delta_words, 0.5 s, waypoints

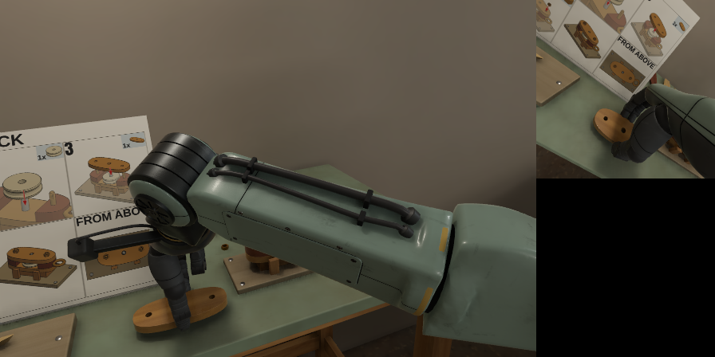R -153 346 421, 0 100 0, -33 0 94, 53, tips 20 19 149, 31 91 150, 8 91 150, -13 51 68. Base. Camera 378, -2 36 93, 100 6 0

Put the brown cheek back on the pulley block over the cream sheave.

R up 20 tipaway 0 close 14t501516498i499492499m500492498r500500499 B500500500
